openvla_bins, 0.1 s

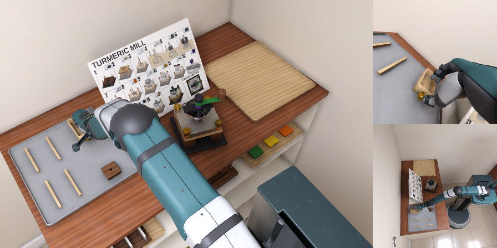R -358 21 1205, -14 44 89, -59 -76 28, 44, tips 15 17 124, 24 77 125, 6 77 125. Base. Camera 1029, -1 -62 -78

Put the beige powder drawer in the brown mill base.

128 129 130 128 128 128 117 128 128 128 128 128 128 128 128 128 128 128 128
